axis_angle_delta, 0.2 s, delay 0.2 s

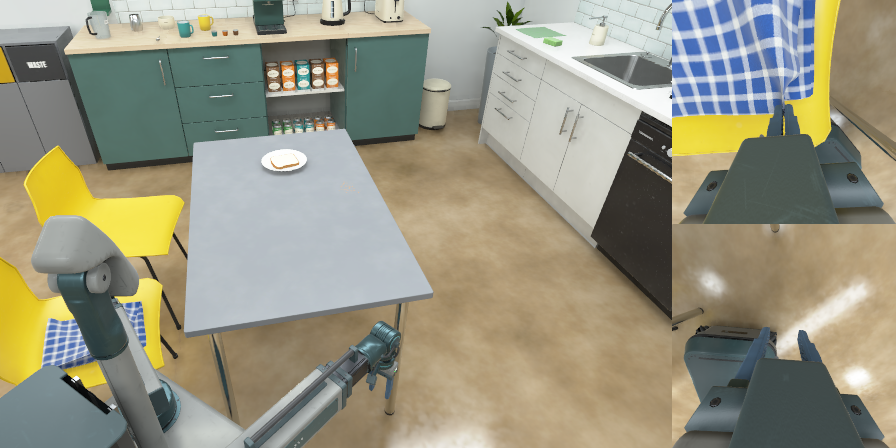R 502 -252 542, -1 0 -100, 1 -100 0, 41. L 223 578 542, 5 -4 -100, 80 -59 7, 2. Camera -264 -586 1763, 68 43 -59, 54 -84 0

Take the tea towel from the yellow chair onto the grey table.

right position: 0.0 0.1 4.8; rotation: 0.76 -0.57 -0.32 0.1
left position: 0.0 0.0 4.8; gripper: 0.0
